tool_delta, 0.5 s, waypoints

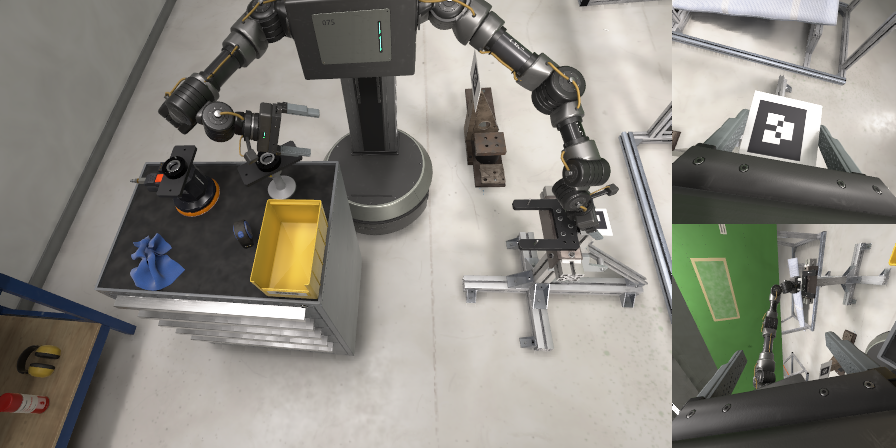R -170 700 627, 93 37 4, -36 92 -16, 110. L 628 1160 567, 60 80 -5, -9 0 -100, 91. Camera 1772, -13 87 47, 99 15 0

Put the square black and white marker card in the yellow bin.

R500500500 L536502439498500502490
